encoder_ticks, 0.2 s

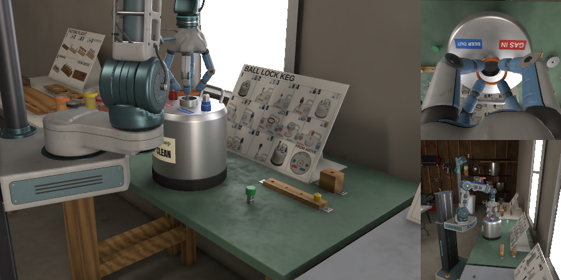R joints 48 -97 3 110 0 68 -13, 383 125 267, 0 0 -100, 46 89 0, 41, tips 0 -29 156, 31 0 156, 0 32 156, -29 0 156. Torso joints 592. Base. Camera -64 -1020 554, 39 86 -34, 91 -41 1
2596,939,2077,3297,2045,2816,1900,41,0,-29,156,31,0,156,0,32,156,-29,0,156,592,0,0,2048

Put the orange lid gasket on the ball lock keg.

2598,938,2077,3302,2045,2811,1900,27,0,-21,153,17,0,150,0,18,151,-16,0,151,592,0,0,2048
